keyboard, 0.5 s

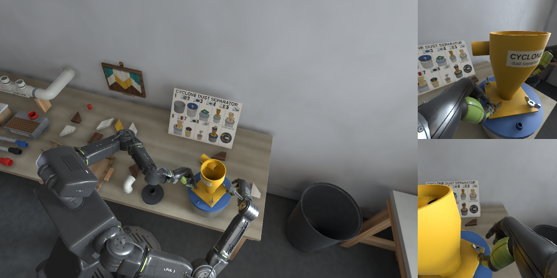R 189 1102 552, -47 79 40, 57 -7 82, 22, tips 15 21 124, 15 73 125, 6 43 74, -10 40 66, -21 40 59. L 8 1119 566, 55 80 -24, -52 10 -85, 0, tips 16 -40 124, 16 -53 126, 7 -45 62, -10 -43 56, -22 -42 51. Base. Camera 1314, 6 80 60, 100 -7 0

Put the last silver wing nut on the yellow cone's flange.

R> x1 L> f4
